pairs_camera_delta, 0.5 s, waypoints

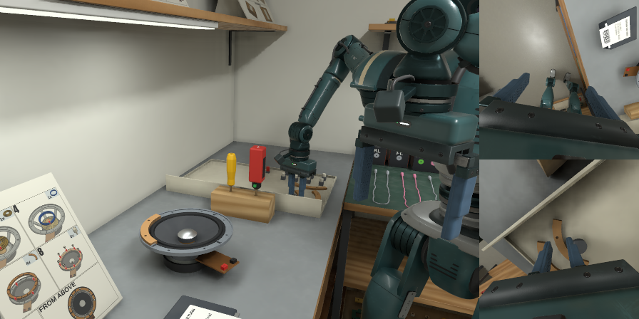R 191 112 1248, -2 95 31, -74 -22 64, 28. L 197 58 452, -2 95 30, -55 -26 79, 110. Base. Camera 524, 2 -95 -30

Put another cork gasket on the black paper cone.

R: position x=-1 y=+21 z=+6 rotation rx=+0.0 ry=+0.0 rz=+0.0 | L: position x=+0 y=+0 z=+0 | base forward=+0 left=+0 turn_left=+0.0
